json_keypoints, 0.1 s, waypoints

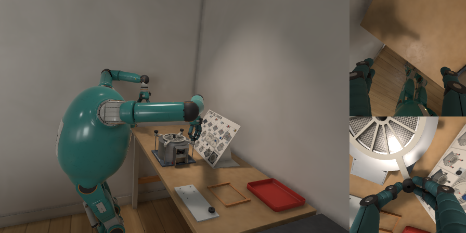R 514 -132 164, 2 1 -100, 89 46 2, 18, tips 0 -18 145, 12 17 147, -12 18 147. L 339 381 217, 2 0 -100, 57 -82 1, 126, tips 0 75 146, 12 -74 147, -12 -74 147. Base. Camera -112 -1209 615, 40 88 -25, 92 -39 8
{"right": {"points": [512.0, -132.9, 283.8, 497.3, -140.7, 163.5, 531.1, -123.4, 164.2], "thumb": [0.0, -17.7, 145.4], "index": [11.5, 17.1, 146.6], "middle": [-11.5, 17.7, 146.6]}, "left": {"points": [337.0, 380.7, 337.4, 381.0, 321.0, 218.1, 297.2, 440.7, 216.8], "thumb": [0.0, 75.0, 145.7], "index": [11.5, -74.2, 146.6], "middle": [-11.5, -74.1, 146.8]}, "base": [0.0, 0.0, 0.000]}

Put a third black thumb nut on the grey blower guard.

{"right": {"points": [512.8, -132.1, 283.0, 499.9, -139.2, 162.8, 528.5, -124.5, 163.2], "thumb": [0.0, -16.3, 145.0], "index": [11.5, 16.0, 146.0], "middle": [-11.5, 16.6, 146.1]}, "left": {"points": [336.9, 380.4, 337.2, 380.8, 320.8, 217.8, 297.2, 440.2, 216.5], "thumb": [0.0, 75.1, 145.7], "index": [11.5, -74.8, 145.6], "middle": [-11.5, -74.1, 146.9]}, "base": [0.0, 0.2, -0.001]}
